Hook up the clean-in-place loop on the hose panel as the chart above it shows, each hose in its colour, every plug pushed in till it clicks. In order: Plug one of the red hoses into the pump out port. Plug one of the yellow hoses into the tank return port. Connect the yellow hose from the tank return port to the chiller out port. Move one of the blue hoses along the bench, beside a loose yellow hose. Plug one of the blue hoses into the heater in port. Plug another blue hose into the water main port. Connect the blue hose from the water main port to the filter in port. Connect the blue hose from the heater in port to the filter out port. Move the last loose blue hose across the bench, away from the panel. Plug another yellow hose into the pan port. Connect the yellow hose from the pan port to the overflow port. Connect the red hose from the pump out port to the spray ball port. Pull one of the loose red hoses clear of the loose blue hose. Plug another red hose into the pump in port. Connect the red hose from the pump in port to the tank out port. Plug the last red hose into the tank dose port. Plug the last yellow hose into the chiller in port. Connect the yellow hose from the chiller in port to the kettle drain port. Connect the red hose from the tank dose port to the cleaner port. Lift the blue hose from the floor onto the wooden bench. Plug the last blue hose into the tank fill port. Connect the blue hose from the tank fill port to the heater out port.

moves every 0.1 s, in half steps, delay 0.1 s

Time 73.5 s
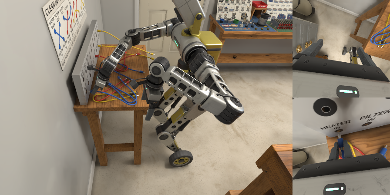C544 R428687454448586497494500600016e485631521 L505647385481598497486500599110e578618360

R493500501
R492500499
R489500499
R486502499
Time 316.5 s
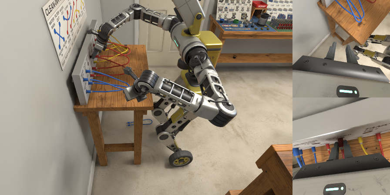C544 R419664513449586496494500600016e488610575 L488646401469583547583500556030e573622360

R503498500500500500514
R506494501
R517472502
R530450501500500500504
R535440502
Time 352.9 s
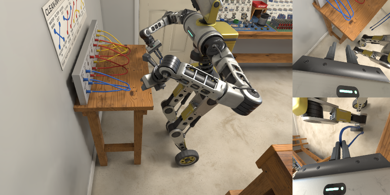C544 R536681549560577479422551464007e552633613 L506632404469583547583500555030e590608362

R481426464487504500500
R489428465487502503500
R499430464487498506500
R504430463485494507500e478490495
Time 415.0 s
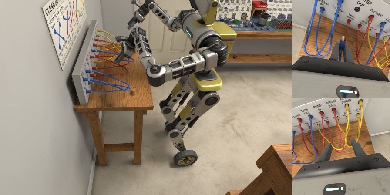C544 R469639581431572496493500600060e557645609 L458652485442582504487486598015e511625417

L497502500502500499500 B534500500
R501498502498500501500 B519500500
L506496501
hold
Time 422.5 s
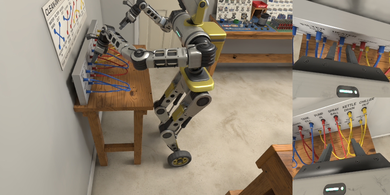C544 R459640580431572495493500600060e547645607 L427653493449586496494500600030e498618439

L578424491500506503500
L592444474499510506509e502490426
L601466459500516510500
L606484449499520511510
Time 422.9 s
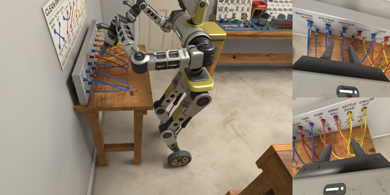C544 R459640580431572495493500600060e547645607 L446640489444583501502500600044e499616423

L609494444499522511500
L601498446502522512506
L584502454502518509500
L561504468499512506500
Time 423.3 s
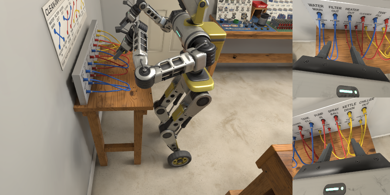C544 R459640580431572495493500600060e547645607 L467639477437577511517500599060e505621404

L531504485
L509504495500502500500
L500502500
hold
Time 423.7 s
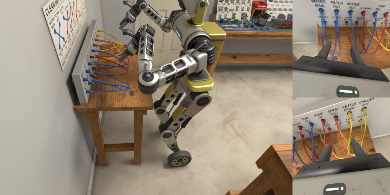C544 R459640580431572495493500600060e547645607 L471640475437576512520500598060e507622401

hold
hold
hold
hold
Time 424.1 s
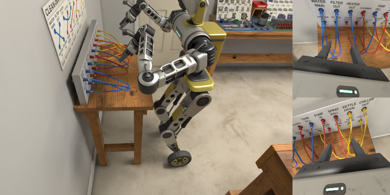C544 R459640580431572495493500600060e547645607 L471640475437577512519500598060e507622401

hold
hold
hold
hold
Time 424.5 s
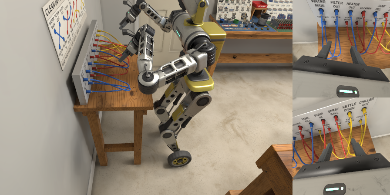C544 R459640580431572495493500600060e547645607 L471640475437577512519500598060e507622401

done
